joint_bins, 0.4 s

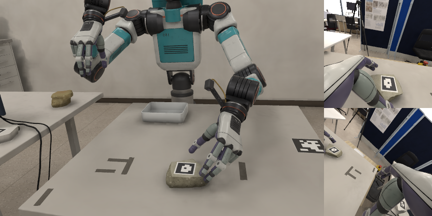R joints 68 20 -27 107 30 -115 34, 610 -134 931, 0 0 -100, 100 0 0, 93, tips 15 -10 122, 23 103 119, 6 105 123, -9 32 79, -18 33 71. L joints 51 23 -19 70 44 -50 44, 768 191 737, 27 -66 -70, -93 -38 0, 93, tips 15 10 122, 23 -103 119, 6 -105 123, -9 -32 79, -18 -33 71. Torso joints 240. Camera 1285 265 1066, -90 -27 -34, -26 96 -7

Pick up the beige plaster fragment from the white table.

128 128 128 128 128 128 128 255 128 128 128 128 128 128 128 128 128 128 128 128 128 128 128 127 126 127 125 127 132 127 255 128 128 128 128 128 128 128 128 128 128 128 128 128 128 128 128
